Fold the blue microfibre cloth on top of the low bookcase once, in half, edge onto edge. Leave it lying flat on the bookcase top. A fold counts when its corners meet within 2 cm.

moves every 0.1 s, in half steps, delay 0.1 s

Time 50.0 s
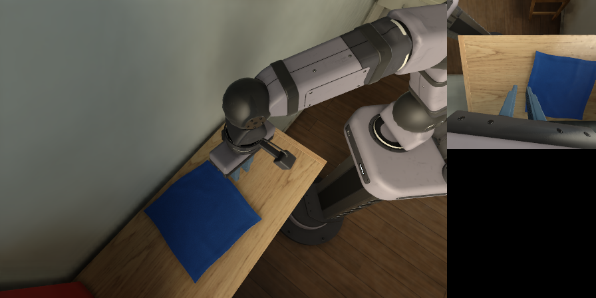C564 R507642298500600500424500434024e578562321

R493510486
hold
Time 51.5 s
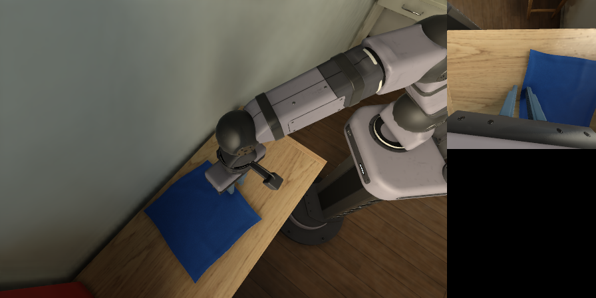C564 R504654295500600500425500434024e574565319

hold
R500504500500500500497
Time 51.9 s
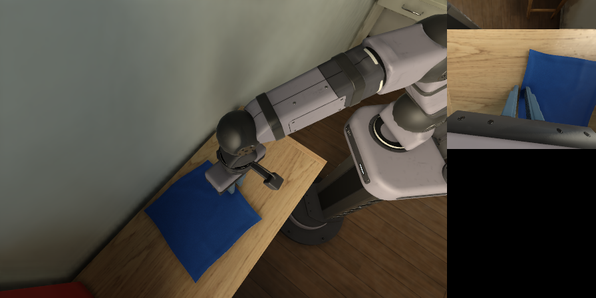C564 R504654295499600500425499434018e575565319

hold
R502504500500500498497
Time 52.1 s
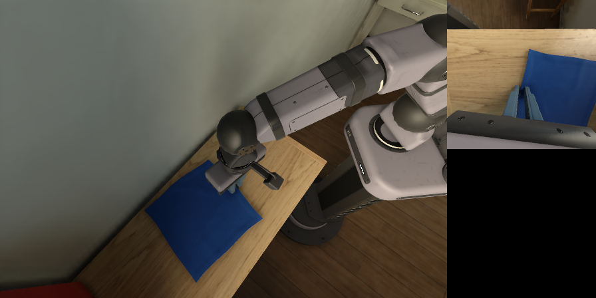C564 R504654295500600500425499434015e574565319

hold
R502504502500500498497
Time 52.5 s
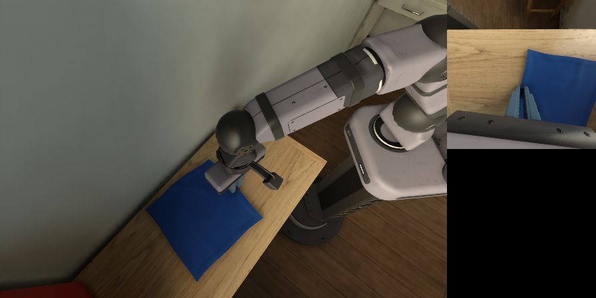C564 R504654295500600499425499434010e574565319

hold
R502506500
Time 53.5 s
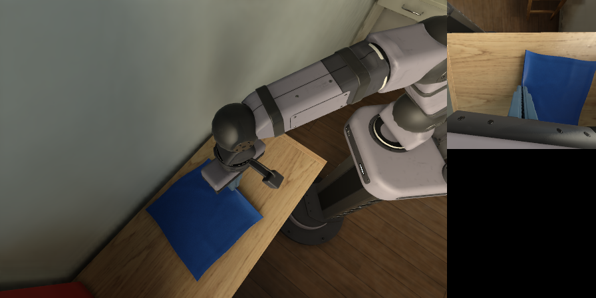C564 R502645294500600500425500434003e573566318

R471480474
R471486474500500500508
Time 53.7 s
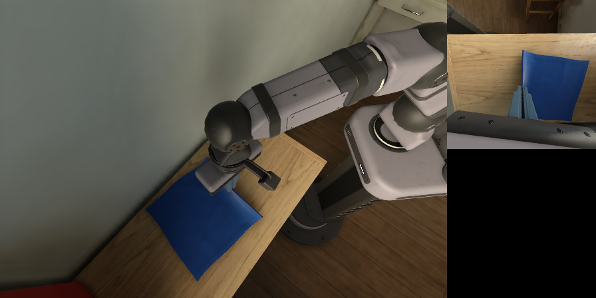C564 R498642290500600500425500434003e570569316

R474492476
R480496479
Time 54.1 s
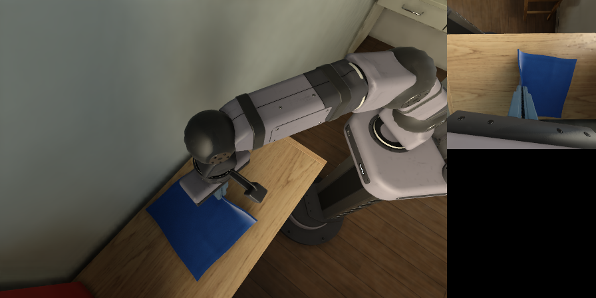C564 R494641286500600500425500434003e565575313

hold
hold
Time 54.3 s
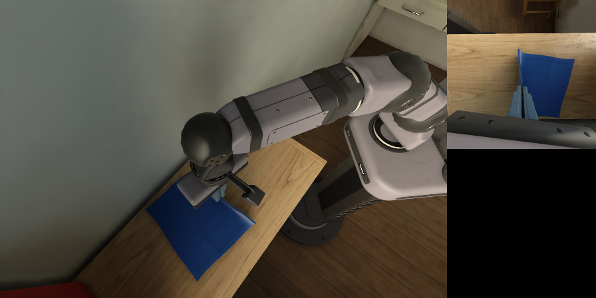C564 R494641286500600500425500434003e565575313

hold
hold
hold
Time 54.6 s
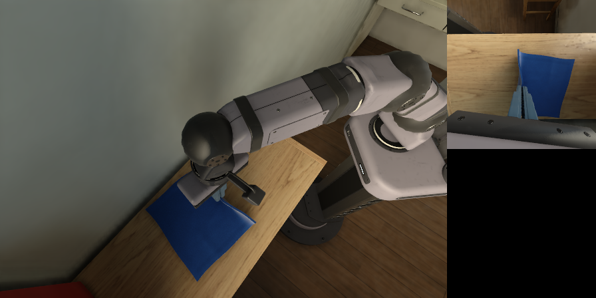C564 R494641286500600500425500434003e565575313

R482500486497500504500
R463502470492500509500
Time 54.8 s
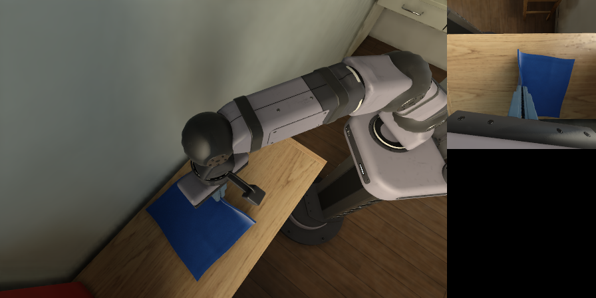C564 R491641284498600499425498434003e564576313

R452506457489500512500
R447506452487500516500
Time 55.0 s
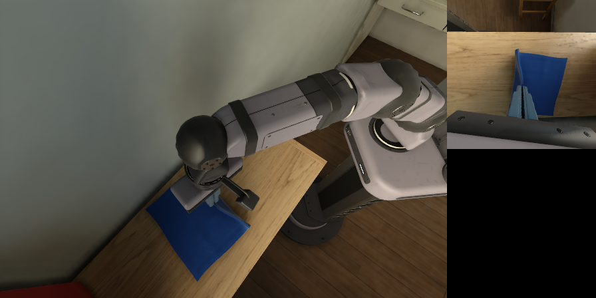C564 R487641280495600496425493434003e561580311

R443508451484500519500
R445512452481500521500
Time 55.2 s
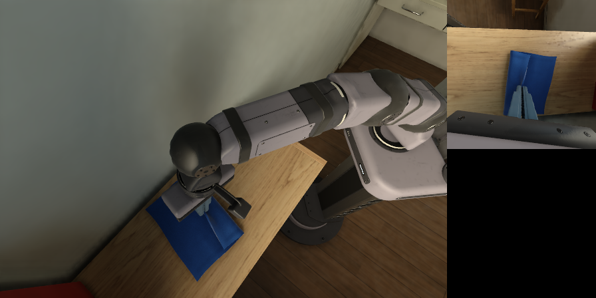C564 R481642275488599490426485435003e560583310

R445516452481500521500
R449520451482500519500
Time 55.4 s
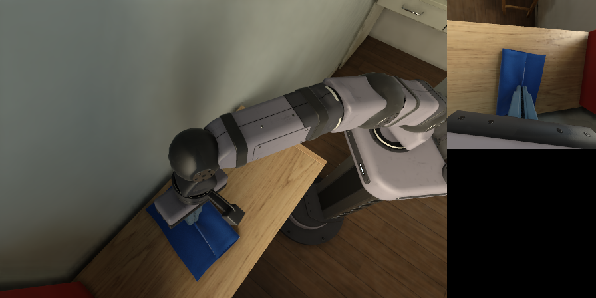C564 R475644270481597483427475436003e559584310

R454524458484500517500
R460524465489500516500
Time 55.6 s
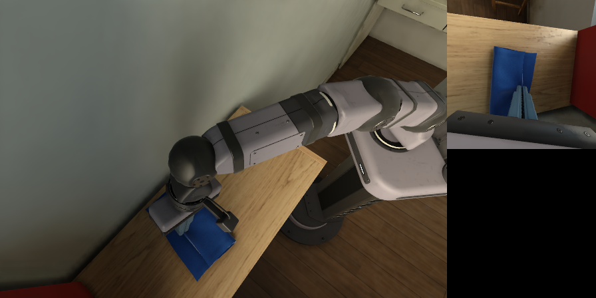C564 R470647265475594478429467438003e558585309

R469518473491500513500
R480512479492500509500
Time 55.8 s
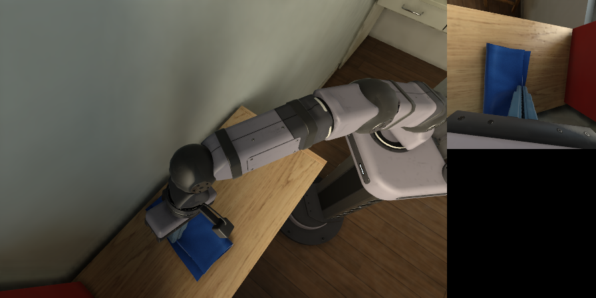C564 R467649262471592475431461439003e558586309

R488504489
hold
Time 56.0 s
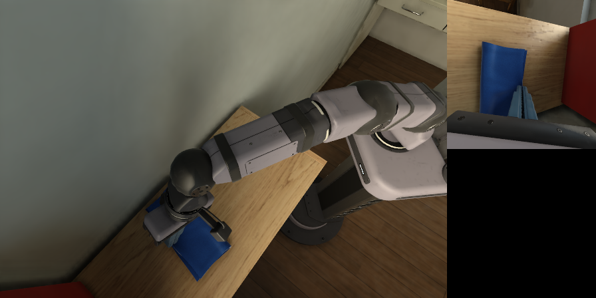C564 R465650261469591473432459440000e558586309

hold
hold
R500500500500500500519
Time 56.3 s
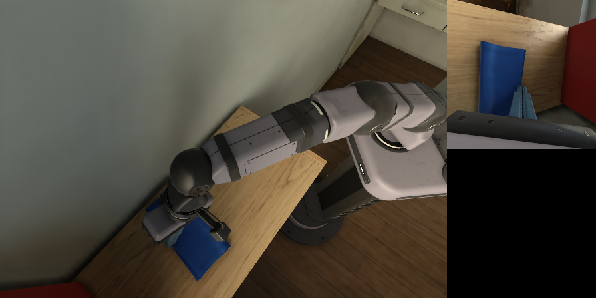C564 R465650261469591473432459440001e558586309

hold
hold
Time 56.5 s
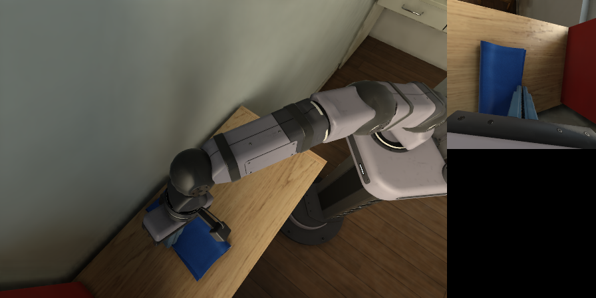C564 R465650261469591473432459440020e558586309

hold
R502492502
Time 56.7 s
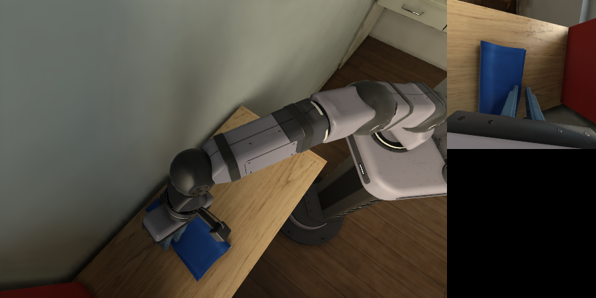C564 R465650261469591473432459440020e558586309

R503474505498500502500
R507460506
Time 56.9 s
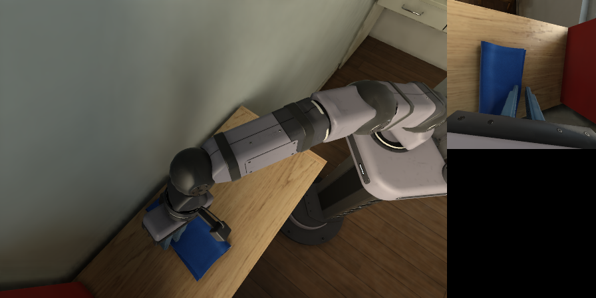C564 R465647261468591472432458440020e559585309

R511454506
R509464506500500502500
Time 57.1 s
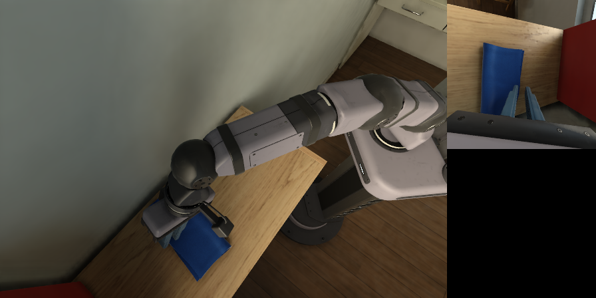C564 R467642262468590472432457440020e560583310

R504484503
hold
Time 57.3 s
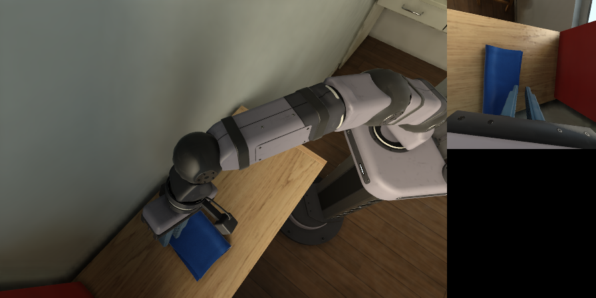C564 R467640262467590472432457441020e561581311

hold
hold
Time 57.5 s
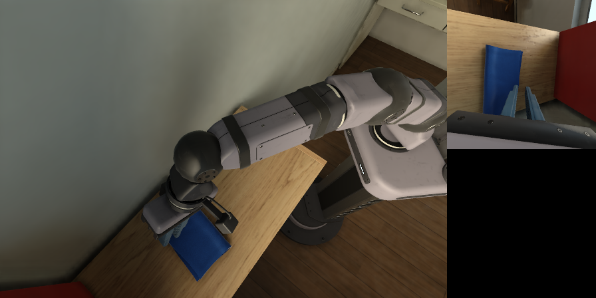C564 R467640262467590472432457440020e561581311

hold
R512468513503500496540
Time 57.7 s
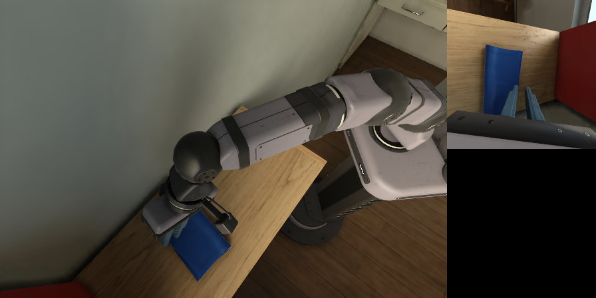C564 R467639262468590472432457440020e561581311

R525438526506500493540
R543426538508500489540
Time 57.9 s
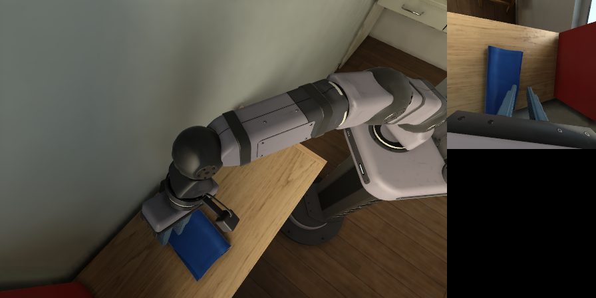C564 R471631266470592474431461439068e561580311

R559434543511500488540
R565450542510500490540
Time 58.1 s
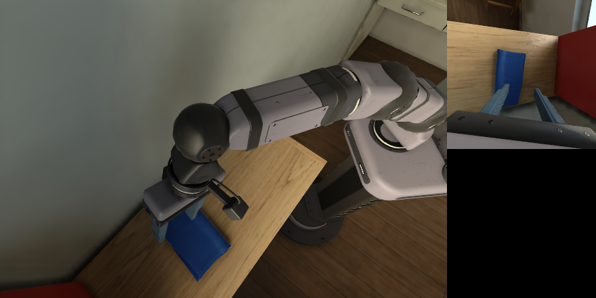C564 R476626269473594477430465438097e564577312

R564466536508500491531
R552478527506500493500
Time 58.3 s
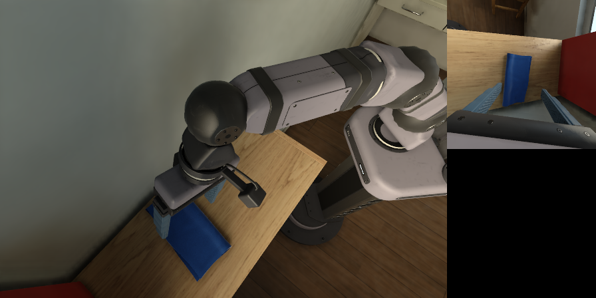C564 R484621274477595480428469437128e569570315

R537488518503500495500
R518496510503500496500
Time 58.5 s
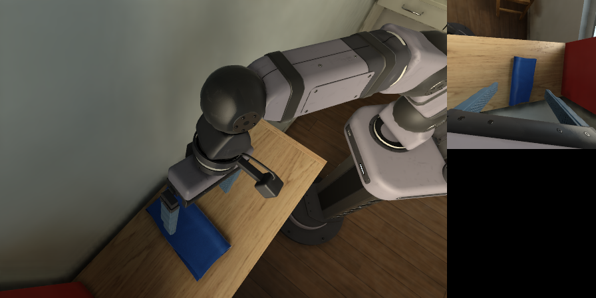C564 R487620276478596481428471437128e572567316

R505498503
hold
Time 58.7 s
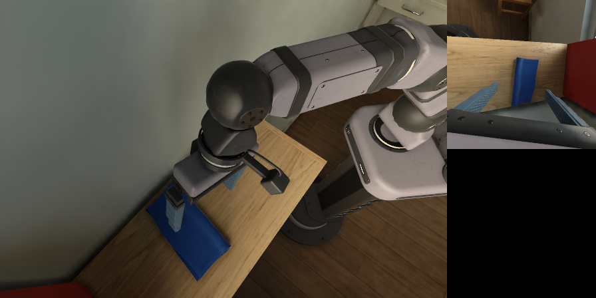C564 R488620276478596481428471437128e573567316

hold
hold
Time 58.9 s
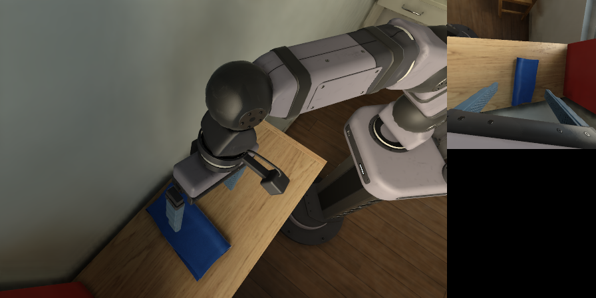C564 R488620276478596481428472437128e573567316

hold
hold
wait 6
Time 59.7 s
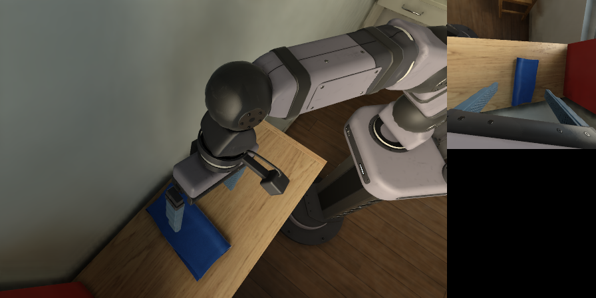C564 R488620276478596481428472437128e573567316

hold
hold
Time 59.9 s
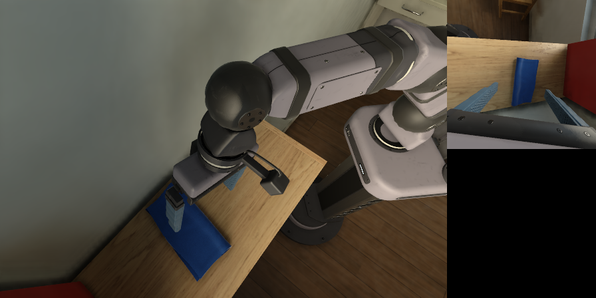C564 R488620276478596481428472437128e573567316

hold
hold
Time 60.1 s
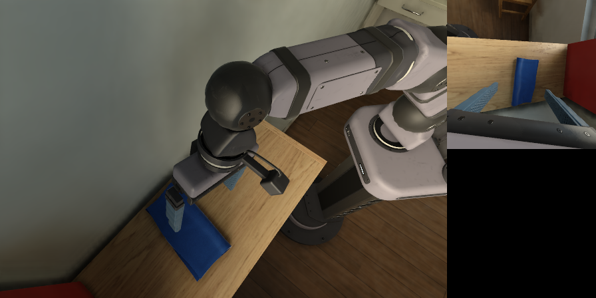C564 R488620276478596481428472437128e573567316

done
